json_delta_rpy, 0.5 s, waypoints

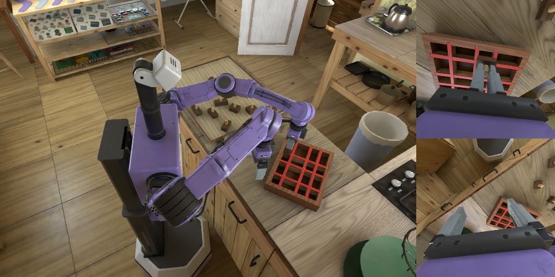R 393 -159 336, 0 0 -100, 0 100 0, 94. L 630 59 150, 0 0 -100, 57 82 0, 14. Base. Camera 181 -664 1067, 6 66 -75, 100 -10 0

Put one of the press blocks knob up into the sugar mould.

{"right": {"position": {"x": -0.2, "y": -1.3, "z": -0.1}}, "left": {"position": {"x": 2.0, "y": -1.4, "z": -28.0}, "rotation": {"roll": 0.1, "pitch": 0.0, "yaw": 0.2}, "grip": 0.09}}
